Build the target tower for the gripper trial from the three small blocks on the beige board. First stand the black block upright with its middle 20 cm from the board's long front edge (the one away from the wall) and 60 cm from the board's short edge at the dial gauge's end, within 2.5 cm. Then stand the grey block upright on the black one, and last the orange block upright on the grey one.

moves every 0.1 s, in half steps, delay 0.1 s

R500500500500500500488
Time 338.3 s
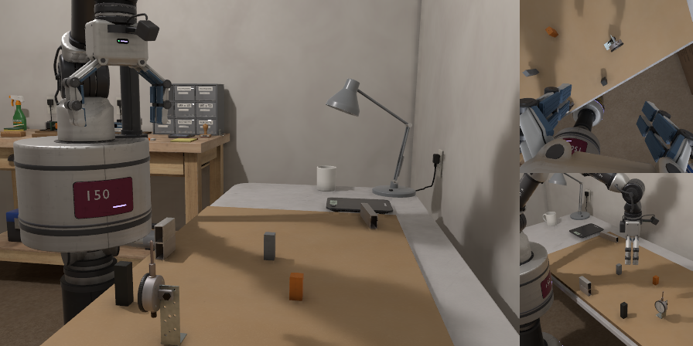C510 R444514444500600500418500443120e411421514

R498508501500498500500
R498518504500494500476
R495540508500488500500
R494562513500478500474
R493574514500472500500
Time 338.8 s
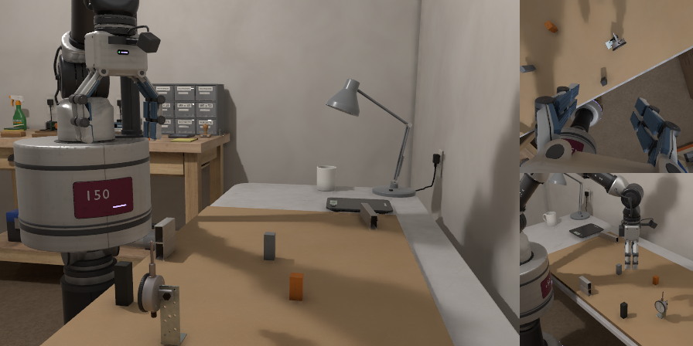C510 R443520445500600500422500438097e411422513

R493576514500468500480
R493574514500466500500
R494570513500466500480
R494572513500466500500
R495570510499466498500
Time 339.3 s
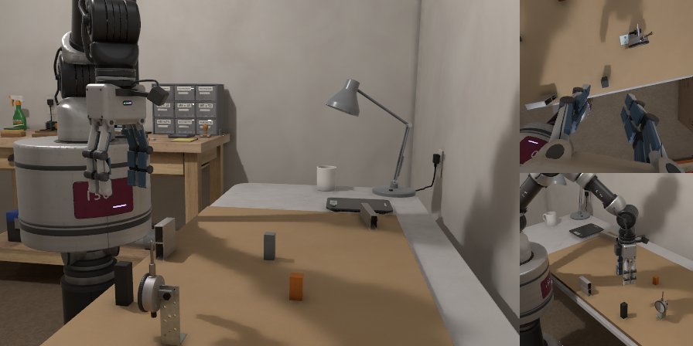C510 R441539449500600500444500417063e413426509

R495572510500466500500
R495574508500466500500
R496574505500470500500
R498570504500474500500
R499556503500480500500
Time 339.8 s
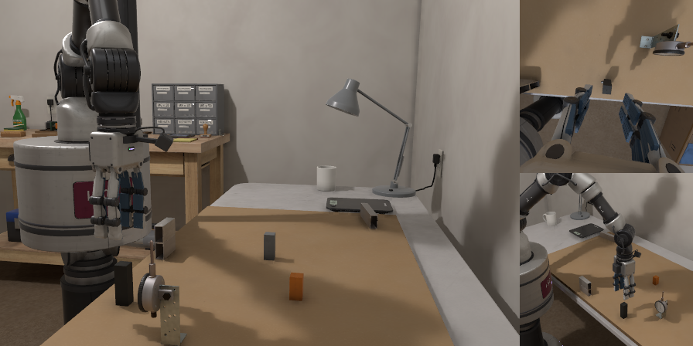C510 R440558451500600501470501405060e416433502

R501538502497488499500
R498518501
R498506501500498500500
hold
hold
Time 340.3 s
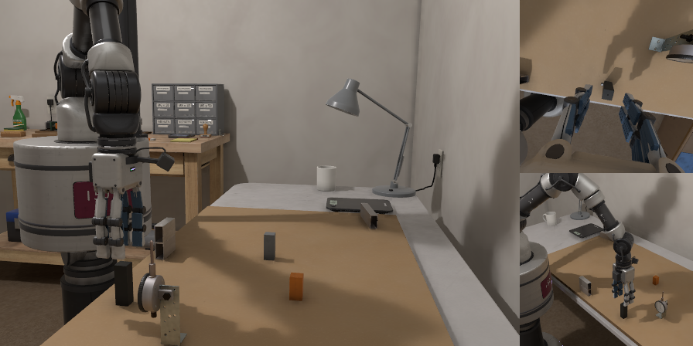C510 R440565451500600500478500402060e418438499

R500502500
R502512499
R502528496500500500491
R502546496
R501556497500500500483
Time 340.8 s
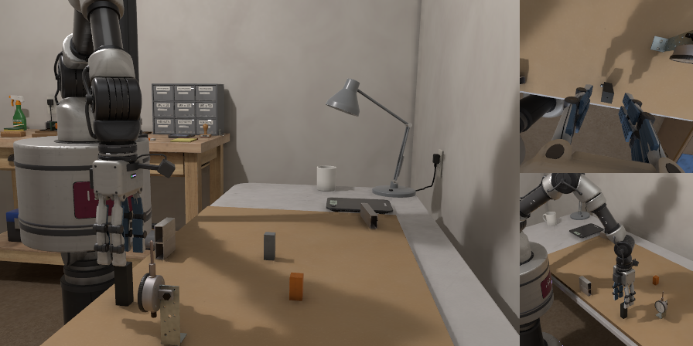C510 R440569451500600500478500402056e418440498

R500548500
R500530500
R500514500
hold
hold
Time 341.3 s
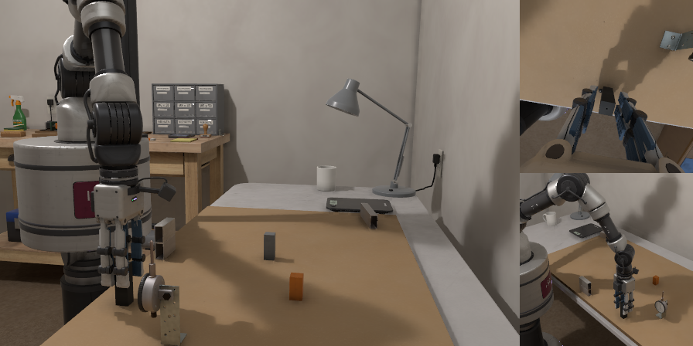C510 R440578451500600501478501402042e420447494

R500498500499500498468
hold
R500500500
hold
hold
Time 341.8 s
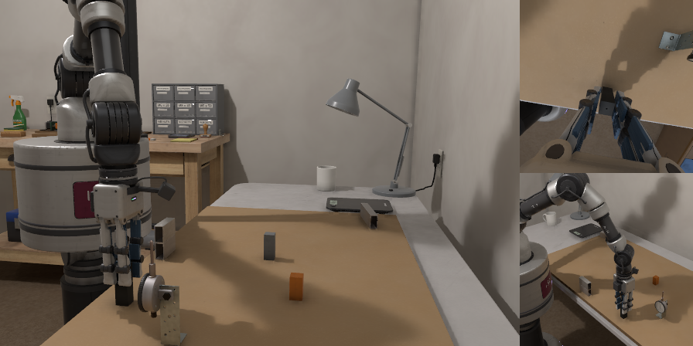C510 R440578451500600500478500402024e420447494

hold
hold
hold
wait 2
R501486502
R505472504
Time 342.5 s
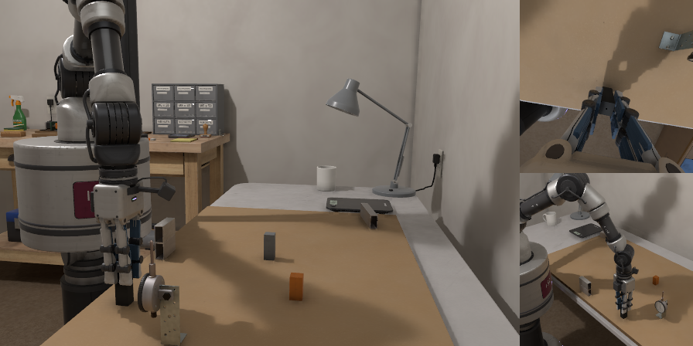C510 R440578451500600500478500402022e420447494

R524458515
R546454530
R569464544
R584480553
R590496558
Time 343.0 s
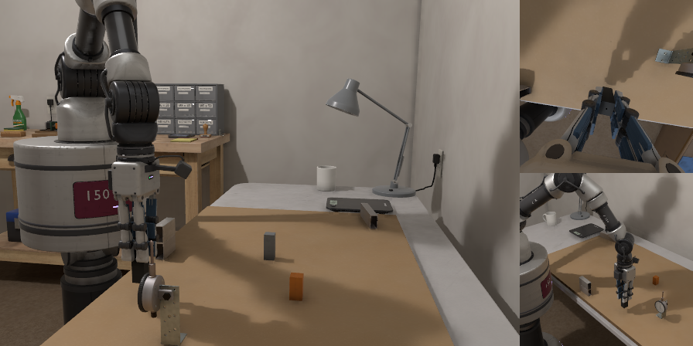C510 R449569456500600500478500402022e423440500

R590500558
R589504557
R588506555
R577514548
R558520538
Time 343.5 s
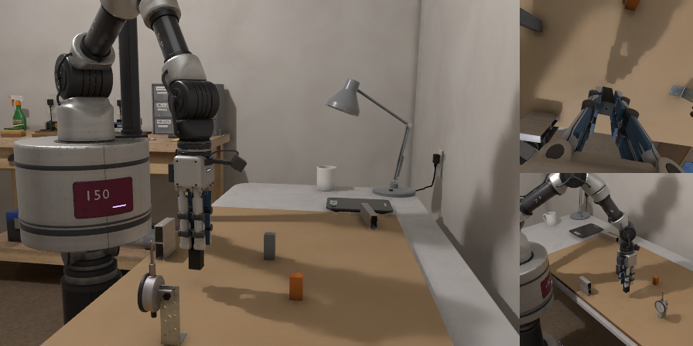C510 R473569471500600500478500402022e437441510

R536524522
R517522511
R504512502500500500500
hold
R500500500
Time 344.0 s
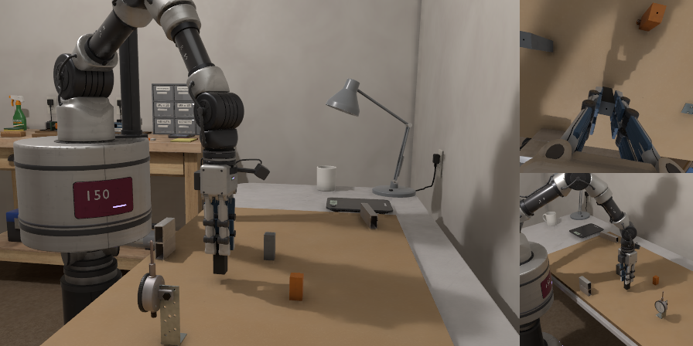C510 R481574477500600500478500402022e443446512

hold
R500502500
R500508500
R500514500
R500518500
R500518500
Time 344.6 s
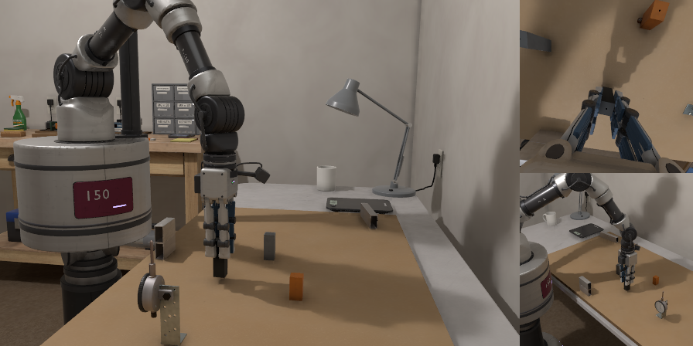C510 R481576477500600500478500402022e444447511

R500514500
R500508500
R500504500
hold
hold
R500502500500500500514
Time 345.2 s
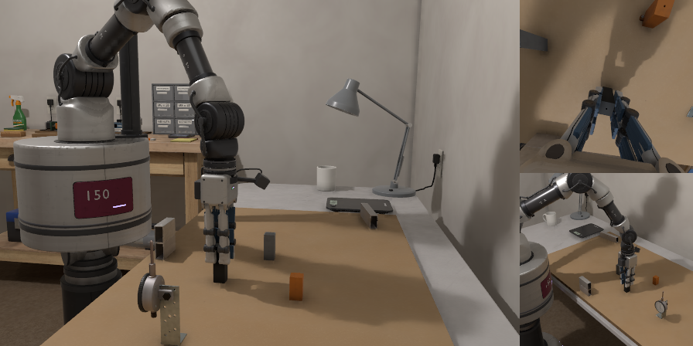C510 R481578477500600500478500402022e445449510

hold
hold
hold
hold
hold
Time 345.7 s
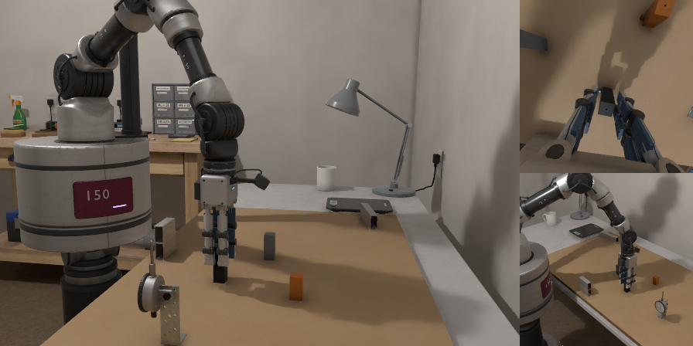C510 R481578477500600500478500402036e445449510

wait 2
R500486500500500500512
R500470500500500500524
R503444505
R510430515
R532436539
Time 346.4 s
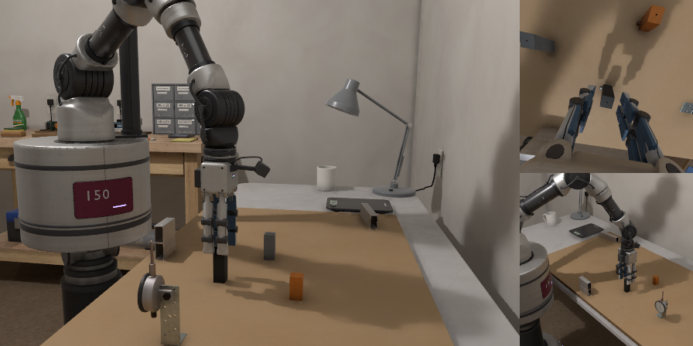C510 R481572477500600500478500402049e443445512

R550460566
R562484581501498502500
R563498583
R563508583502498499500
R562512581
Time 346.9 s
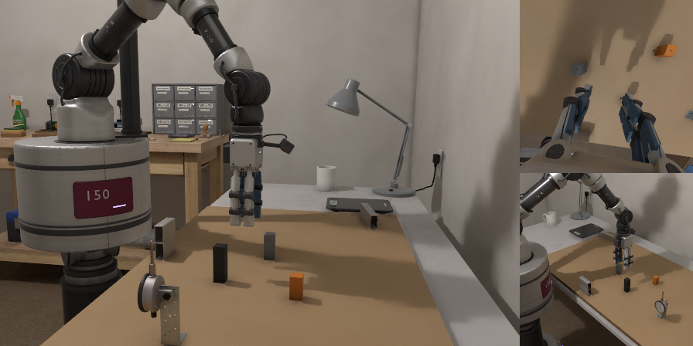C510 R496563495499600500479500402060e447439524

R555518569
R543522555
R523524532
R511520514
R502512503
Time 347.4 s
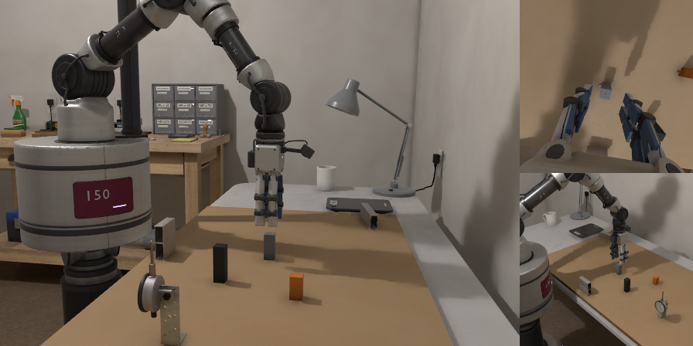C510 R506567509500600500479500402060e455443532

hold
R500500500
hold
R500502500
R499514498500498500500
R499528498500498500491
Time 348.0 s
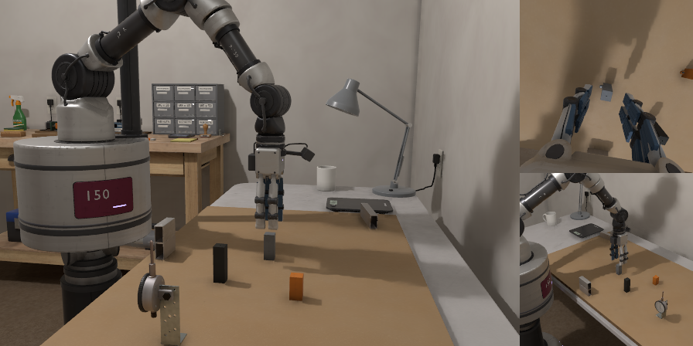C510 R507569509500600500479500402060e456444532

R499546498
R500556500500500500483
R500548500
R500532500
R500512500
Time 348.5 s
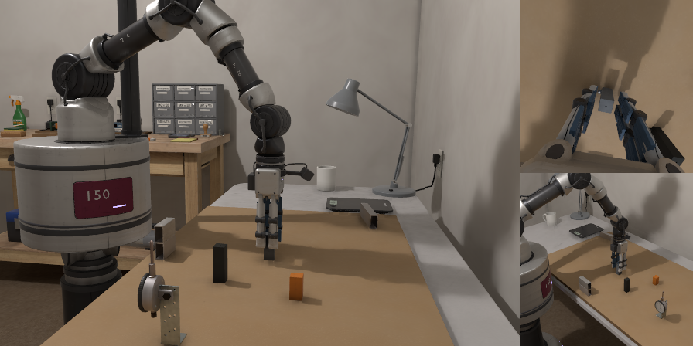C510 R507581509500600500480500402042e460452530

hold
hold
R500500500500500500468
hold
hold
hold
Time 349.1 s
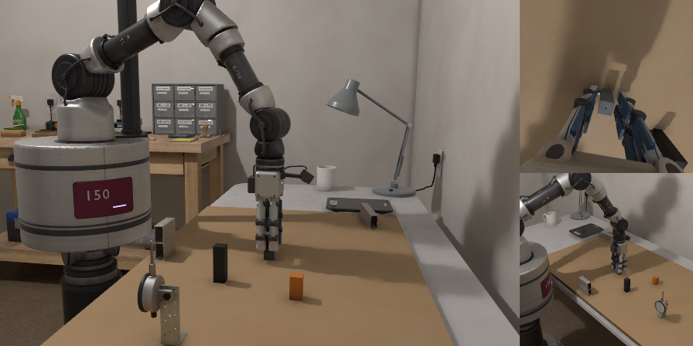C510 R507582509500600500480500402036e460453530

hold
hold
hold
hold
hold
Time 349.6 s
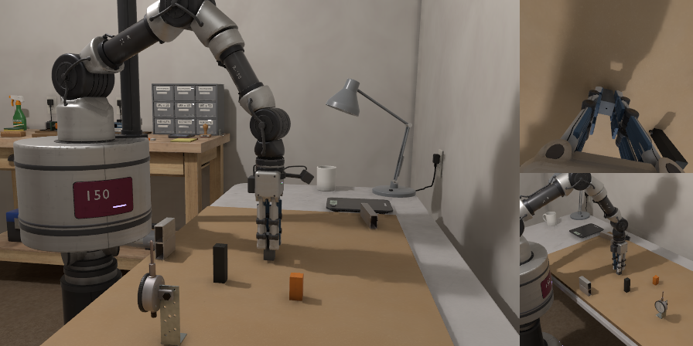C510 R507582509500600500480500402022e460453530

hold
R500486500
R499468498
R496440493
R489420486
R475412466
R459422448
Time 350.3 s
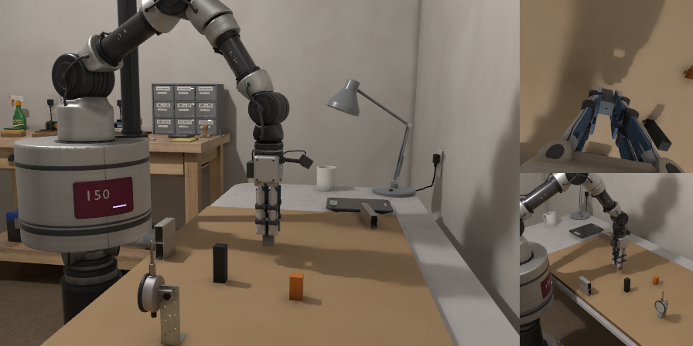C510 R506571508500600500480500402022e456445531

R447442429500502500500
R439462420
R436478415499502503500
R436484415499502503500
R441494424
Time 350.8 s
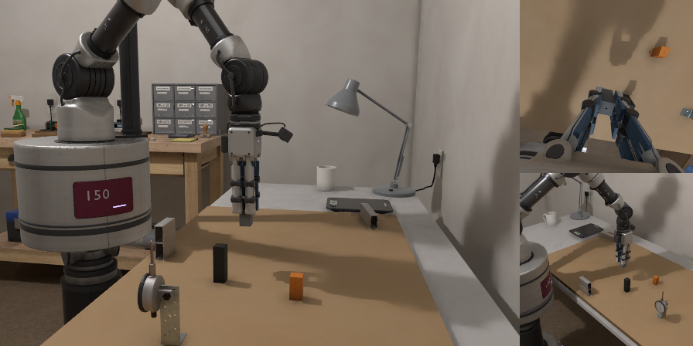C510 R492557490500600500479501402022e444435524

R453504438
R469514460
R488518482
R497512495
hold
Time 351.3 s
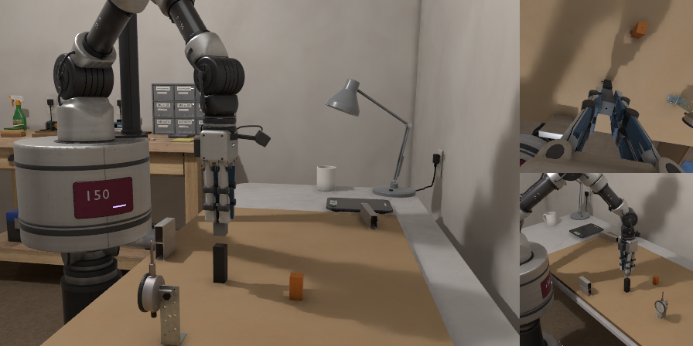C510 R481558477500600500479500402022e438436516

hold
hold
R500508500
R500516500
R500520500
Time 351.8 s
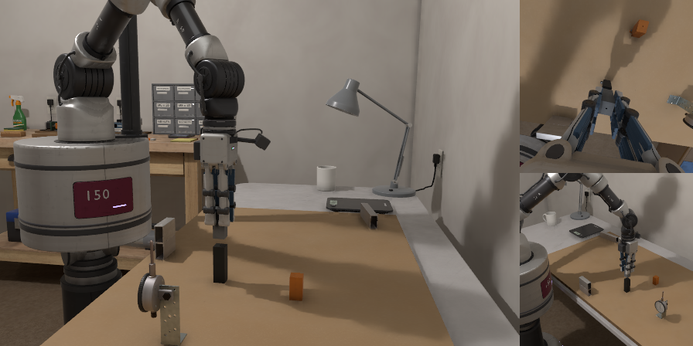C510 R481559476500600500479500402022e439437516

R500518500
R500514500
R500508500
R500504500
hold
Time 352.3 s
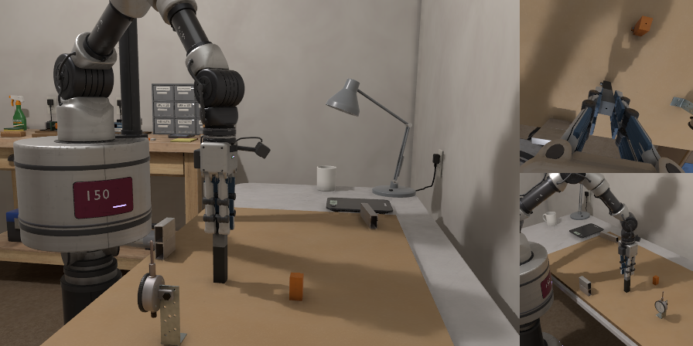C510 R481563476500600500479500402022e440439515

hold
R500502500500500500514
hold
hold
hold
hold
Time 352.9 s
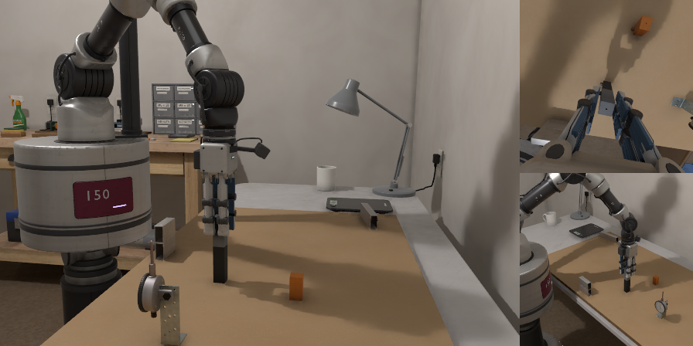C510 R481563476500600500479500402035e440439515

hold
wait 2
R500488500500500500512
R500472500500500500524
R503448498
R515434493
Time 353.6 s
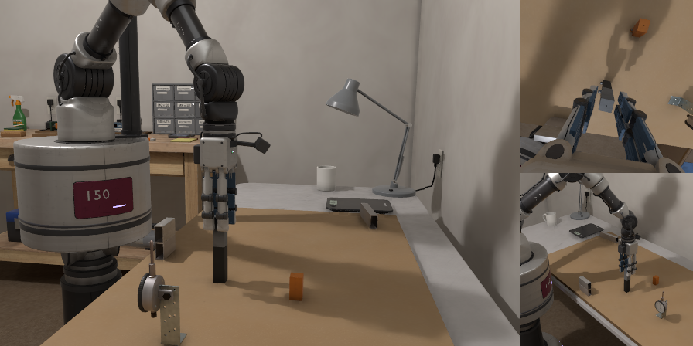C510 R481559476500600500479500402044e439438515

R542448477499500498500
R570474461
R587504453501498497500
R590520451
R587532453500498496500
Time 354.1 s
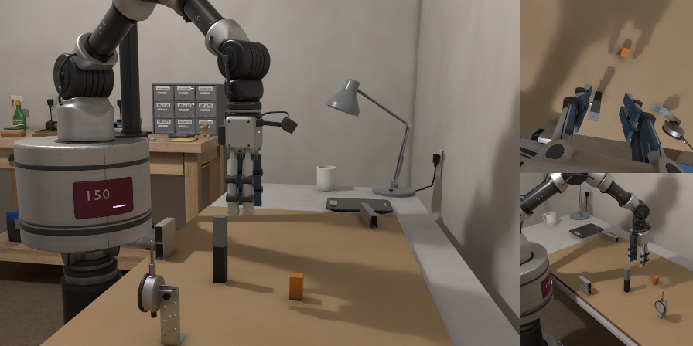C510 R496551468501600500479500402060e442441515

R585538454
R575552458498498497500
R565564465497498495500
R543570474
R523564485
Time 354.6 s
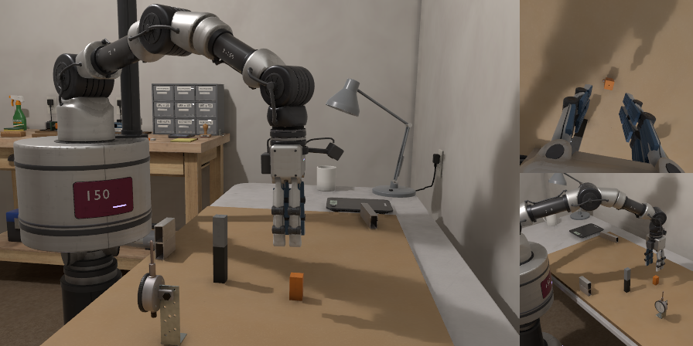C510 R516564458504600499481500402060e453469508

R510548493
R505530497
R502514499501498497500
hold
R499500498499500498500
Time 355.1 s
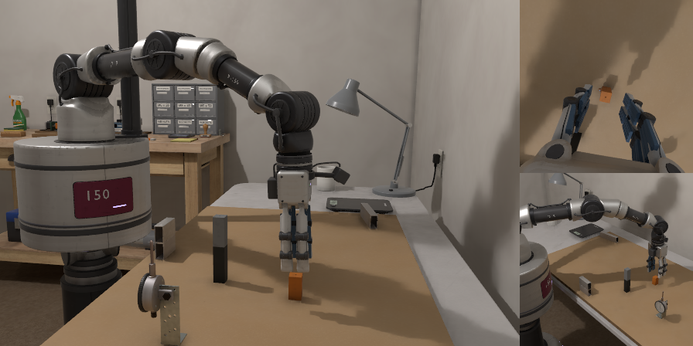C510 R518573457505600500482500402060e455482507

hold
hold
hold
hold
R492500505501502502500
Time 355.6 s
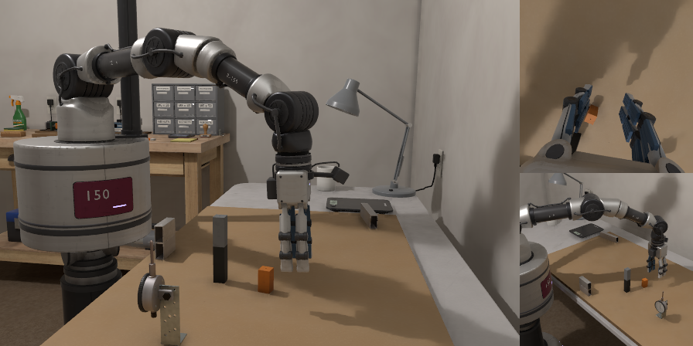C510 R518573456505600499481500402060e455481507

R482500512501508502500
R464500521502516503500
R451498527502522506500
R446498530502524506500
R452500529500522504500
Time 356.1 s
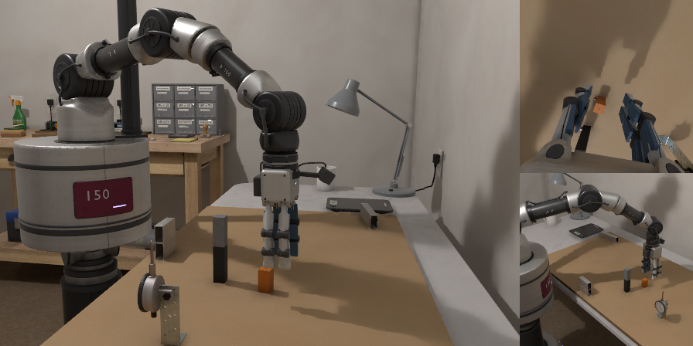C510 R510573461502600499470500405060e453471508

R464500521500516504500
R479500511502508503500
R491500504
hold
R500498500500500500500
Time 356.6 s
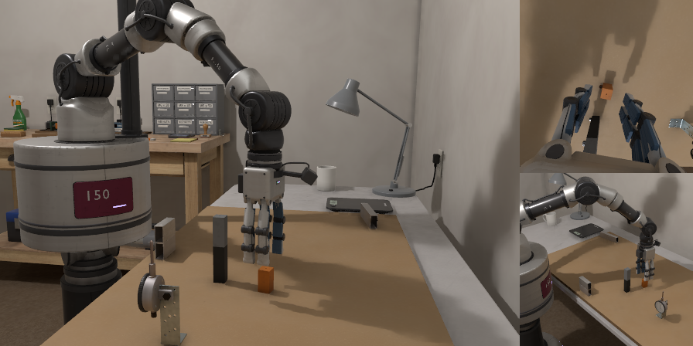C510 R503573465500600500460500408060e451462509

hold
R503502501
R503514498
R503528498500500500491
R502548499
R502556499500502500483
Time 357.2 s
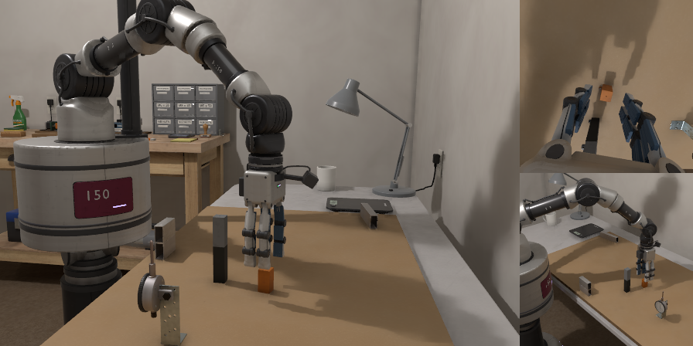C510 R503575465500600500460500408059e452465508

R500548500
R500530500
R500514500
hold
hold
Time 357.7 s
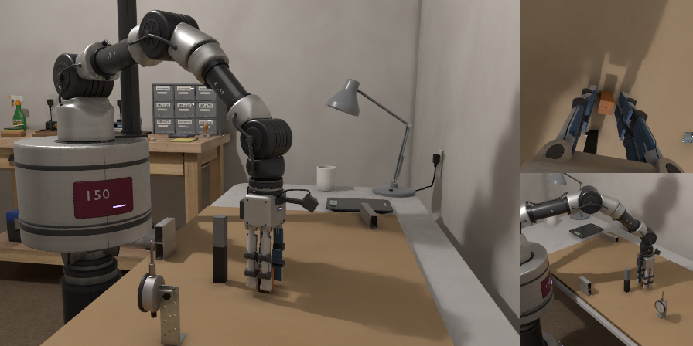C510 R503585465500600500460500409042e453472507

R500498500500500500468
hold
hold
hold
hold
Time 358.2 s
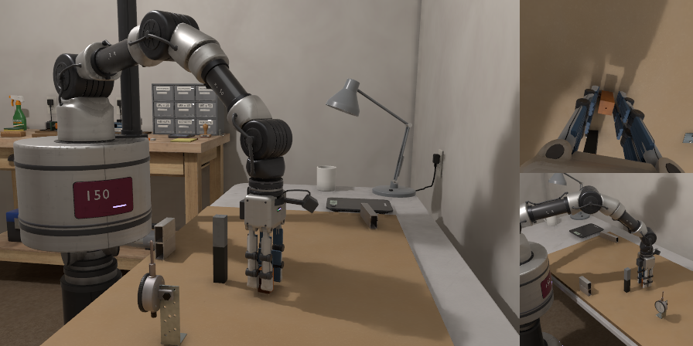C510 R504585465500600500460500409031e453472507

hold
hold
hold
hold
hold
R500488500
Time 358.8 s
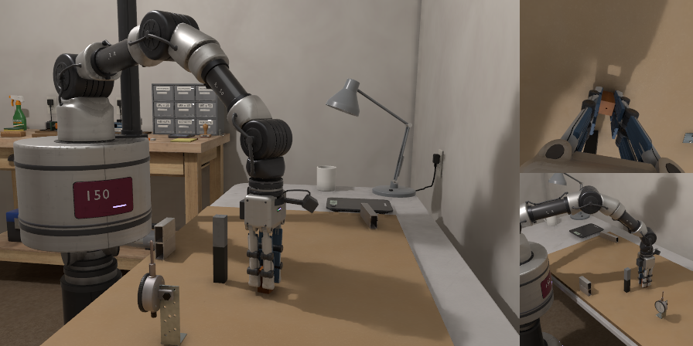C510 R504585465500600500460500409022e453472507

R500472500500498500500
R500442500500496500500
R500420500500494500500
R495404503500490500500
R484400508500488500500
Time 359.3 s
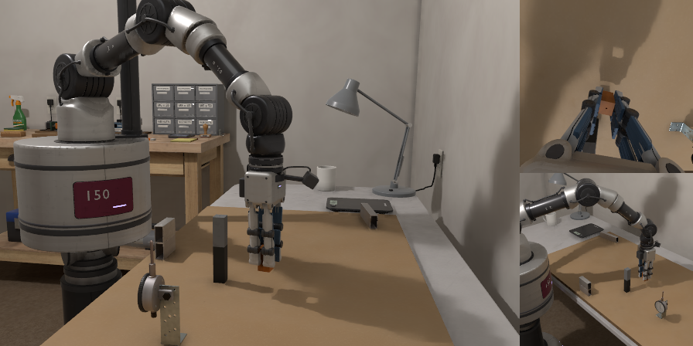C510 R503572465500600500463500407022e452464509

R468404516501488502500
R453412523501486502500
R440426532501486502500
R430440539501488502500
R430462539501492502500
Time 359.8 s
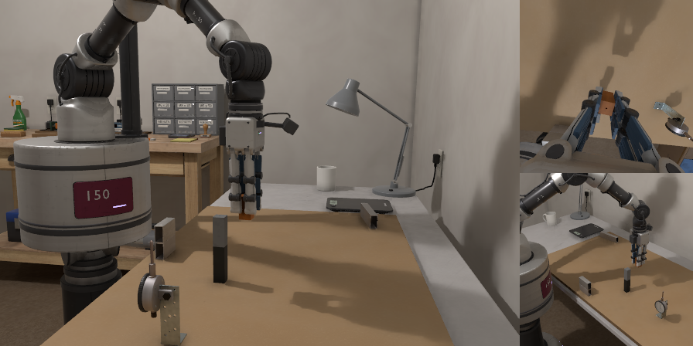C510 R494551469500600500473500404022e443441515

R438478533501494502500
R461498521501496502500
R482512509
R495514503
hold
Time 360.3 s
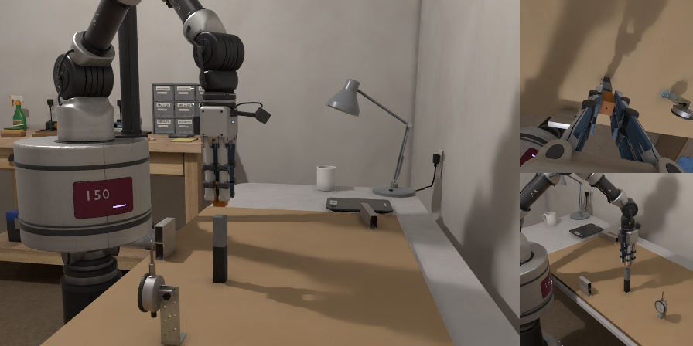C510 R481547477500600500478500402022e435430520

hold
R500506500
R500516500
R500520500
R500518500
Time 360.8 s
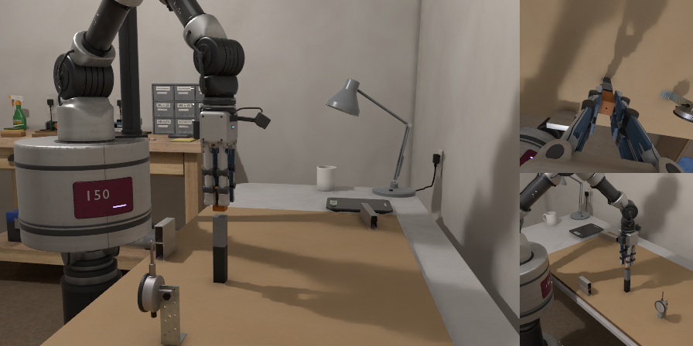C510 R481549477500600500478500402022e435431519

R500514500
R500510500
hold
hold
R500502500500500500515
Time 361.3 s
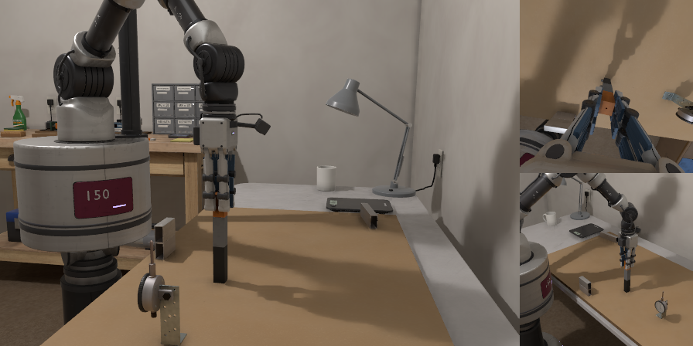C510 R481552477500600500478500402022e436433518

R500502500500500500514
hold
hold
hold
hold
R500492500500500500512
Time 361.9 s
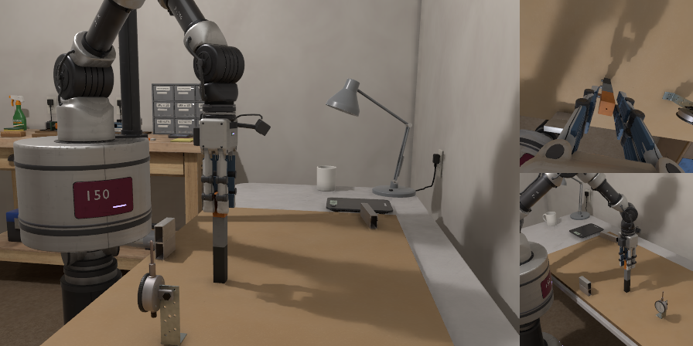C510 R481552477500600500478500402036e437433518

R500480500
R500458500500500500522
R498432501
R494412506500500500520
R484404515
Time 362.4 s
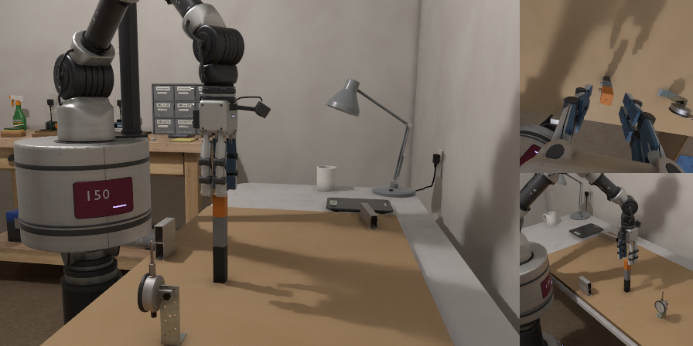C510 R481541477500600500478500402061e434429520

R476410522500500500520
R473424525
R479446519
R485464514
R493482507
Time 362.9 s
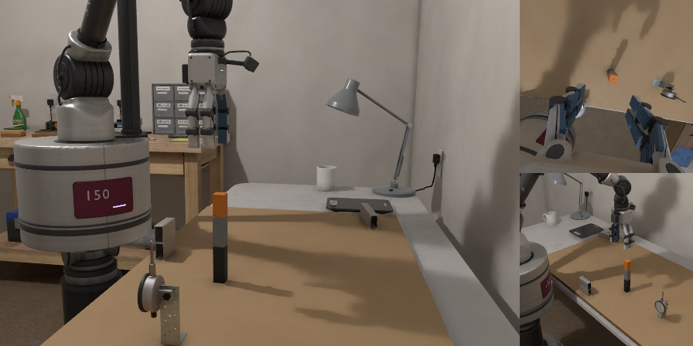C510 R476522482500600500478500402084e423417530

hold
R498500501
hold
hold
hold
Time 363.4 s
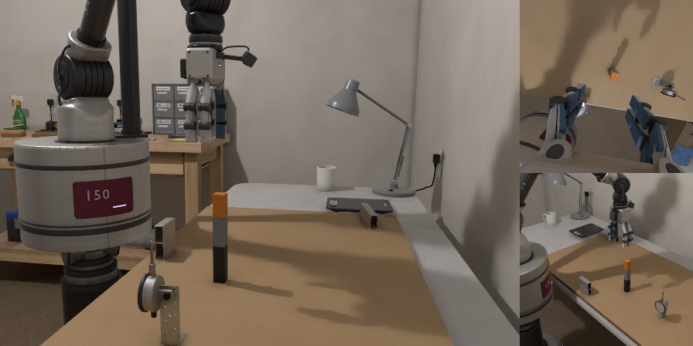C510 R475520483500600500478500402084e422416531

hold
hold
hold
hold
hold
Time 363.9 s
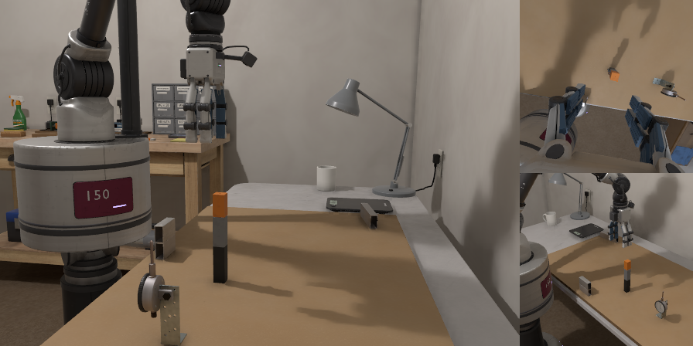C510 R475520483500600500478500402084e422416531

done
